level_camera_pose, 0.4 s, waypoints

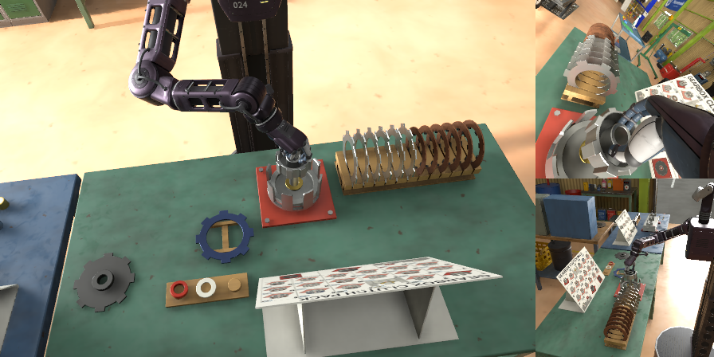R 18 744 595, 0 100 0, 91 0 -41, 31, tips 14 18 104, 20 61 105, 6 62 105, -9 36 47, -18 35 42. Base. Camera 912, -5 81 58, 100 6 0
R504686399500600500591500459031t500500500i500500500m500500500r500500500l500500500 B500500500

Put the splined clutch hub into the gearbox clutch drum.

R505692399501600497591498459016t503530488i498484496m499484494r500499500
